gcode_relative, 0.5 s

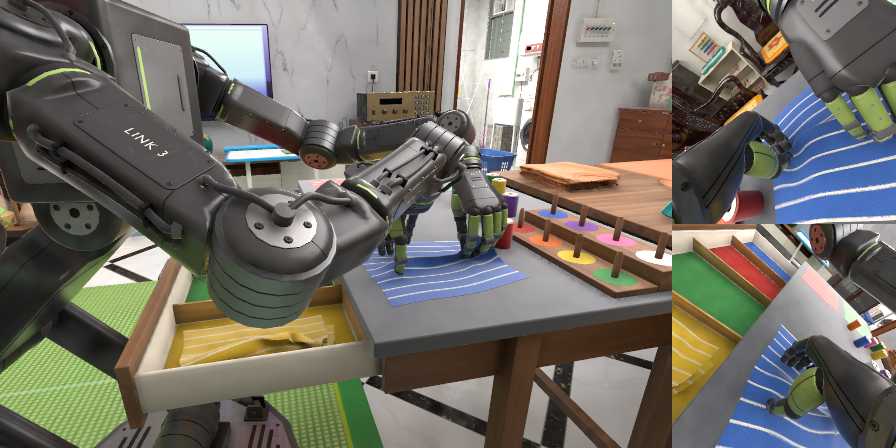R 443 0 763, -1 1 -100, -20 98 1, 60, tips 15 9 124, 21 83 125, 4 85 125, -13 86 122, -27 84 109. L 585 33 764, 0 0 -100, -20 98 0, 0, tips 16 -43 123, 21 -57 125, 4 -58 125, -12 -54 121, -28 -56 109. Base. Camera 353 -607 1041, -1 94 -33, 100 0 -2

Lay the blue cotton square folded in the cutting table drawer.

T1 G91 G1 X1.5 Y2.2 Z-3.8 A0.0 B0.0 C0.0 S51.5
T1 M100 (thumb) 0.1 3.3 0.0
T1 M100 (index) 0.0 -3.0 0.0
T1 M100 (middle) 0.1 -2.2 0.3
T1 M100 (ring) 0.0 -10.6 0.0
T1 M100 (little) 0.0 -6.0 0.0
